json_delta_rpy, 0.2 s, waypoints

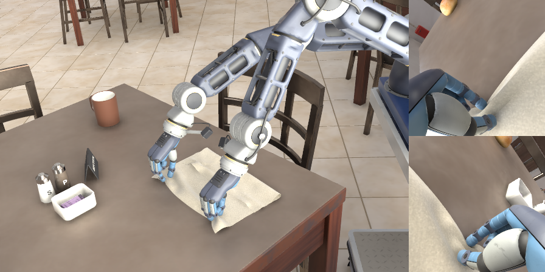R 896 146 773, 0 0 -100, 74 68 0, 2, tips 13 28 104, 14 50 106, 6 36 62, -8 34 55. L 757 299 773, 0 0 -100, -73 -68 -1, 4, tips 13 -27 104, 13 -51 106, 5 -37 62, -8 -34 56. Camera 656 1148 1501, 11 -85 -52, -99 -8 -8

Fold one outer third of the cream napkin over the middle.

{"right": {"position": {"x": -3.2, "y": -2.6, "z": -1.2}, "rotation": {"roll": -0.2, "pitch": 0.2, "yaw": 0.0}, "grip": 0.00, "thumb": {"thumb_x": 0.5, "thumb_y": 7.9, "thumb_z": -2.5}, "index": {"index_x": 1.0, "index_y": -9.9, "index_z": -3.0}, "middle": {"middle_x": 0.0, "middle_y": 0.0, "middle_z": -0.9}, "ring": {"ring_x": 0.0, "ring_y": 0.0, "ring_z": -1.0}}, "left": {"position": {"x": -2.7, "y": -3.0, "z": -2.1}, "rotation": {"roll": -0.2, "pitch": 0.3, "yaw": 0.0}, "grip": 0.01, "thumb": {"thumb_x": 0.5, "thumb_y": -5.9, "thumb_z": -1.5}, "index": {"index_x": 1.0, "index_y": 6.9, "index_z": -2.5}, "middle": {"middle_x": 0.0, "middle_y": -0.2, "middle_z": -0.6}, "ring": {"ring_x": 0.0, "ring_y": 0.0, "ring_z": 0.1}}}
